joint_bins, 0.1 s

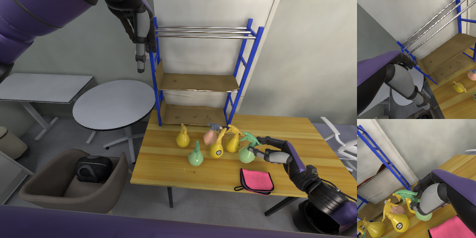R joints -22 52 -11 124 -15 -19 135, 634 -370 916, 52 76 -38, 82 -57 0, 25, tips 26 54 217, 42 102 220, 11 106 219, -17 73 98, -38 73 89. L joints 93 33 -60 109 64 -107 64, 741 189 1345, 0 0 -100, -100 0 0, 168, tips 26 18 216, 37 -182 218, 7 -183 219, -22 -184 213, -49 -181 180. Torso joints 555. Camera 122 6 1596, 71 6 -70, 8 -100 0

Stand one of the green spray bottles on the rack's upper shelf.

125 131 132 132 131 126 129 15 128 128 128 128 128 128 128 128 128 127 129 128 128 128 128 128 128 128 128 128 128 128 255 128 128 128 128 128 128 128 128 128 128 128 128 128 128 128 128
